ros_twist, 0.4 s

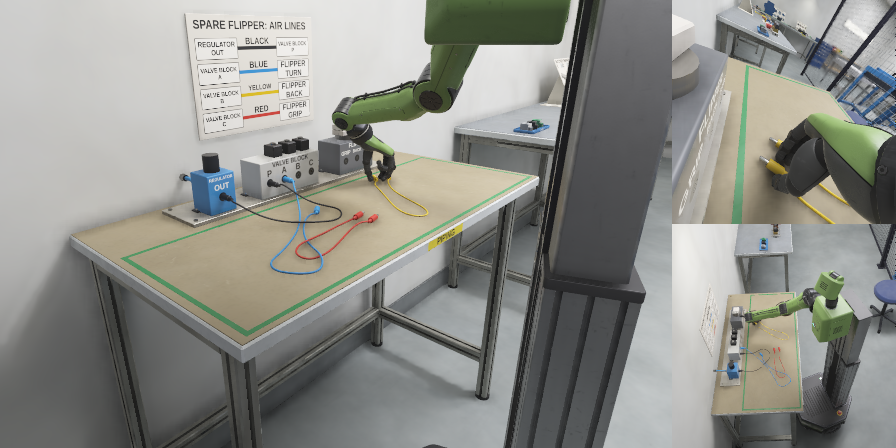R 368 -568 865, 8 -10 -99, -77 -64 0, 19, tips 15 30 125, 24 63 126, 6 65 125, -10 41 66. Base. Camera -5 714 1245, 34 -87 -37, -93 -36 -1

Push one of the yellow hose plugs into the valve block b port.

twist: {linear: {x: 0.000, y: 0.000, z: 0.000}, angular: {x: 0.00, y: 0.00, z: 0.00}}
gripper: {position: 0.000}
thumb: {thumb_x: 0.000, thumb_y: 0.015, thumb_z: 0.000}
index: {index_x: 0.000, index_y: -0.018, index_z: 0.000}
middle: {middle_x: 0.000, middle_y: -0.008, middle_z: 0.001}
ring: {ring_x: 0.000, ring_y: 0.000, ring_z: 0.000}
cmd_vel: {linear: {x: 0.000, y: 0.000}, angular: {z: 0.000}}
